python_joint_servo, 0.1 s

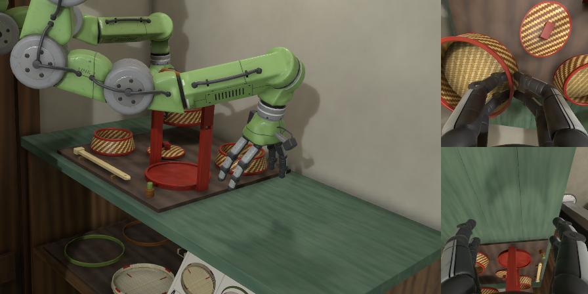R joints 36 -17 80 43 134 145 -85, 427 -391 929, 2 21 -98, -100 9 0, 126, tips 18 -74 147, 18 74 147, -18 74 147, -18 -74 147. L joints -5 6 82 2 31 -101 36, 600 157 913, 11 0 -99, -99 0 -11, 0, tips 19 4 145, 18 -11 147, -18 -12 146, -18 5 145. Torso joints 750. Base. Camera -482 -1199 1405, 67 67 -33, 73 -68 8
right.servo_j([0.625, -0.305, 1.393, 0.755, 2.331, 2.529, -1.483])
right.gripper.move(0.126)
right.move_thumb(0.018, -0.074, 0.147)
right.move_index(0.018, 0.074, 0.147)
right.move_middle(-0.018, 0.074, 0.147)
right.move_ring(-0.018, -0.074, 0.147)
left.servo_j([-0.080, 0.104, 1.431, 0.042, 0.539, -1.766, 0.627])
left.gripper.move(0.000)
left.move_thumb(0.019, 0.004, 0.145)
left.move_index(0.018, -0.011, 0.147)
left.move_middle(-0.018, -0.012, 0.146)
left.move_ring(-0.018, 0.005, 0.145)
torso.move(0.750)
base.move(0.000, 0.000, 0.000)

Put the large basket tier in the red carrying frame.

right.servo_j([0.626, -0.307, 1.399, 0.754, 2.328, 2.533, -1.486])
left.servo_j([-0.080, 0.072, 1.459, 0.055, 0.543, -1.774, 0.631])
left.move_thumb(0.018, -0.010, 0.138)
left.move_index(0.018, 0.013, 0.134)
left.move_middle(-0.018, 0.009, 0.135)
left.move_ring(-0.018, -0.015, 0.133)
torso.move(0.748)
